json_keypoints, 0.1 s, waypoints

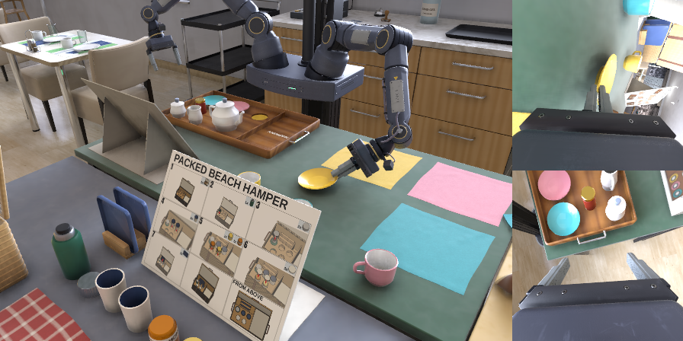R 386 -471 184, 7 42 -90, 98 -18 0, 109. L 543 484 31, 60 -59 -53, 38 -38 85, 4. Base. Camera 1545 1008 711, -66 -56 -51, -63 77 -3
{"right": {"points": [377.0, -521.8, 292.5, 322.2, -459.5, 184.5, 449.0, -482.1, 183.9]}, "left": {"points": [470.6, 555.2, 95.1, 547.5, 479.4, 41.3, 538.5, 488.5, 21.0]}, "base": [0.0, 0.0, 0.000]}

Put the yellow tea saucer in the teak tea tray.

{"right": {"points": [376.6, -521.3, 292.3, 322.2, -459.6, 183.8, 448.9, -482.6, 183.6]}, "left": {"points": [468.5, 555.2, 111.3, 544.0, 480.5, 54.4, 536.1, 488.4, 37.3]}, "base": [0.1, 0.1, 0.000]}
